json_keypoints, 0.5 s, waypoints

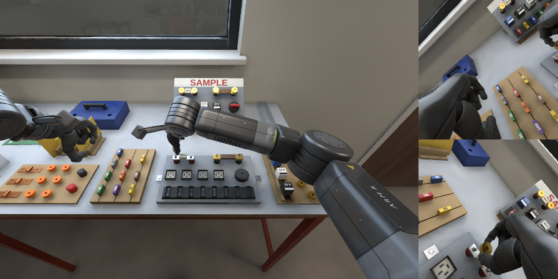R 514 116 87, 0 -1 -100, 92 40 0, 8, tips 15 32 124, 15 64 125, 7 45 62, -10 42 56, -22 42 51. L 433 334 163, 0 0 -100, -100 1 0, 19, tips 17 -23 107, 17 -71 108, 6 -43 74, -10 -40 66, -21 -39 60. Base. Head 0 40. Camera 104 4 512, 73 0 -68, 0 -100 0
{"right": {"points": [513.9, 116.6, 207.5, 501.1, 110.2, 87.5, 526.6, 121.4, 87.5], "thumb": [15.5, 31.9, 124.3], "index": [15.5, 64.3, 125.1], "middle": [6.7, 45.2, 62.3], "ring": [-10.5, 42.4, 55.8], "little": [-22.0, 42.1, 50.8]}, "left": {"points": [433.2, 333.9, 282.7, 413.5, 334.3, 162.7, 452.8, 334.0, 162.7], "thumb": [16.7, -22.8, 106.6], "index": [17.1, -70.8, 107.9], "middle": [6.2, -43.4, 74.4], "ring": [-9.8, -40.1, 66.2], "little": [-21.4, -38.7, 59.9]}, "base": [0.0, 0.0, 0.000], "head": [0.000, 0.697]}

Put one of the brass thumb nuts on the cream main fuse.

{"right": {"points": [514.9, 123.0, 191.2, 506.0, 119.3, 71.2, 524.2, 127.4, 71.2], "thumb": [17.0, 48.6, 118.7], "index": [18.0, 47.9, 119.4], "middle": [6.7, 44.4, 63.1], "ring": [-10.7, 42.7, 55.5], "little": [-21.6, 42.1, 50.8]}, "left": {"points": [433.2, 332.8, 283.1, 413.7, 333.2, 163.1, 452.9, 332.9, 163.2], "thumb": [16.7, -22.6, 106.6], "index": [16.7, -70.1, 107.9], "middle": [6.3, -43.5, 73.8], "ring": [-9.9, -40.1, 65.9], "little": [-21.2, -38.7, 59.9]}}
